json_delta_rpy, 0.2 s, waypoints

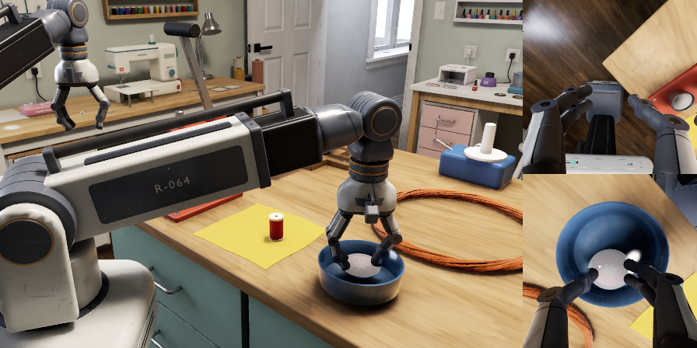R 184 -627 927, 0 -1 -100, 6 100 -1, 35, tips 0 -25 145, 12 27 147, -12 28 146. L 572 -49 1058, 0 0 -100, 0 -100 0, 50, tips 0 35 146, 12 -33 147, -12 -33 147. Camera -485 -453 1346, 93 -1 -37, -1 -100 0

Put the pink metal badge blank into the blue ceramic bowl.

{"right": {"position": {"x": 0.5, "y": 0.2, "z": -14.4}, "grip": 0.16, "thumb": {"thumb_x": 0.0, "thumb_y": 11.1, "thumb_z": -3.8}, "index": {"index_x": 0.0, "index_y": -11.0, "index_z": -3.0}, "middle": {"middle_x": 0.0, "middle_y": -7.0, "middle_z": -1.9}}, "left": {"position": {"x": 0.0, "y": -0.1, "z": 0.0}, "thumb": {"thumb_x": 0.0, "thumb_y": 0.0, "thumb_z": 0.1}, "index": {"index_x": 0.0, "index_y": -0.4, "index_z": -0.3}, "middle": {"middle_x": 0.0, "middle_y": -0.4, "middle_z": -0.3}}}
